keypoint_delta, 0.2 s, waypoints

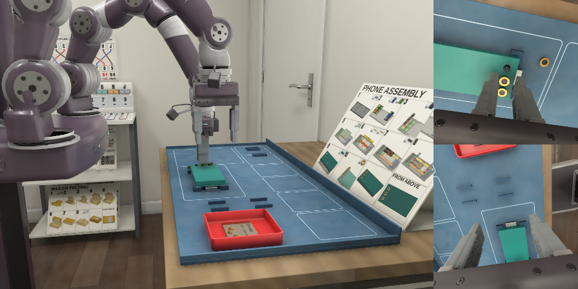R -2 162 778, 1 100 0, -99 1 -17, 70. L -42 267 993, 0 100 0, -17 0 99, 25. Base. Camera 324, 0 22 97, 100 1 0

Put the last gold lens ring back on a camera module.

R500500500 L490495513500500501500500501 B500500500
